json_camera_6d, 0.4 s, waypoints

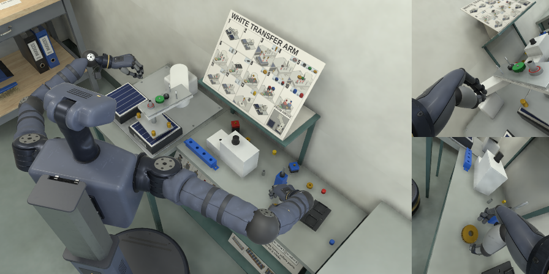R 284 266 1464, 1 62 78, -31 -74 60, 60, tips 15 9 124, 24 84 125, 6 84 125, -10 40 66, -21 39 60. L -296 -275 1653, 52 46 72, -84 44 33, 0, tips 15 -41 124, 23 -50 125, 7 -50 125, -10 -41 61, -22 -40 55. Base. Camera 2101, -2 -62 -78
{"right": {"position": [0.284, 0.266, 1.464], "rotation": [-0.949, 0.252, -0.187, -0.314, -0.740, 0.595], "gripper": 0.060, "thumb": [0.015, 0.009, 0.124], "index": [0.024, 0.084, 0.125], "middle": [0.006, 0.084, 0.125], "ring": [-0.010, 0.040, 0.066], "little": [-0.021, 0.039, 0.060]}, "left": {"position": [-0.296, -0.275, 1.653], "rotation": [0.163, 0.771, -0.616, -0.837, 0.438, 0.327], "gripper": 0.000, "thumb": [0.015, -0.041, 0.124], "index": [0.023, -0.050, 0.125], "middle": [0.007, -0.050, 0.125], "ring": [-0.010, -0.041, 0.061], "little": [-0.022, -0.040, 0.055]}, "base": [0.000, 0.000, 0.000]}

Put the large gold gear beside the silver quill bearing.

{"right": {"position": [0.279, 0.289, 1.486], "rotation": [-0.949, 0.252, -0.187, -0.314, -0.739, 0.596], "gripper": 0.055, "thumb": [0.015, 0.014, 0.124], "index": [0.024, 0.080, 0.125], "middle": [0.006, 0.080, 0.125], "ring": [-0.010, 0.040, 0.066], "little": [-0.021, 0.039, 0.060]}, "left": {"position": [-0.296, -0.275, 1.653], "rotation": [0.163, 0.771, -0.616, -0.837, 0.438, 0.327], "gripper": 0.000, "thumb": [0.015, -0.045, 0.123], "index": [0.023, -0.048, 0.124], "middle": [0.006, -0.048, 0.124], "ring": [-0.010, -0.040, 0.061], "little": [-0.021, -0.040, 0.055]}, "base": [0.000, 0.000, 0.000]}
